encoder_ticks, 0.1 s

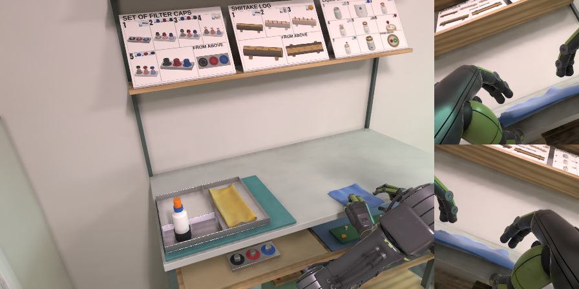R joints -8 37 -45 117 -94 -37 124, 407 -91 12, 80 38 -46, 50 -1 86, 45, tips 15 17 124, 23 77 125, 6 77 125, -10 40 66, -22 39 59. L joints 21 37 -82 114 -79 -61 116, 409 22 11, 79 -40 -46, -50 1 -87, 46, tips 15 -17 124, 23 -78 125, 6 -77 125, -10 -40 66, -21 -39 60. Torso joints 410. Base. Camera -248 731 699, 88 -26 -41, -32 -94 -9
1957,2472,1536,3382,975,1630,3460,45,15,17,124,23,77,125,6,77,125,-10,40,66,-22,39,59,2291,2465,1119,3341,1153,1348,3372,46,15,-17,124,23,-78,125,6,-77,125,-10,-40,66,-21,-39,60,410,0,0,2048

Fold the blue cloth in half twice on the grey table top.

1965,2464,1537,3376,982,1635,3454,44,15,18,124,23,76,125,6,76,125,-10,40,67,-22,39,59,2296,2458,1122,3334,1159,1354,3371,46,15,-16,124,23,-77,125,6,-77,125,-10,-40,67,-21,-38,60,410,0,0,2048
